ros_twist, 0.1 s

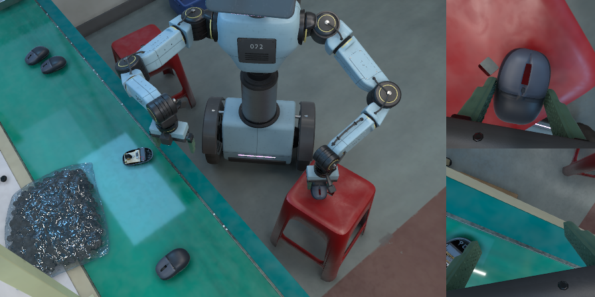R 511 -234 814, -4 1 -100, 13 99 0, 110. L 444 269 492, 0 0 -100, 12 -99 0, 63. Camera 1218 102 1928, -53 -13 -84, -13 99 -7

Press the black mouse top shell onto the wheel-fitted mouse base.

right_twist: {linear: {x: -0.025, y: 0.199, z: -0.033}, angular: {x: 0.12, y: 0.29, z: -0.74}}
right_gripper: {position: 0.110}
left_twist: {linear: {x: 0.023, y: -0.040, z: -0.006}, angular: {x: 0.00, y: 0.00, z: 1.11}}
left_gripper: {position: 0.053}
